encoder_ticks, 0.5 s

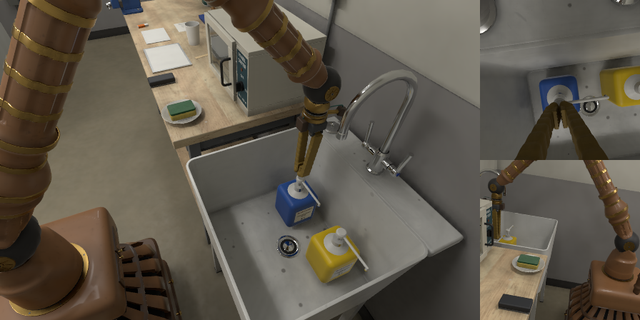R joints 1 32 104 0 44 -1, 843 -10 823, -1 0 -100, 0 -100 0, 0. Camera 411 -513 1531, 26 64 -72, 92 -39 -1
2056,2410,3235,2049,2551,2039,0

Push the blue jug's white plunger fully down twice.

2056,2423,3240,2048,2533,2041,0
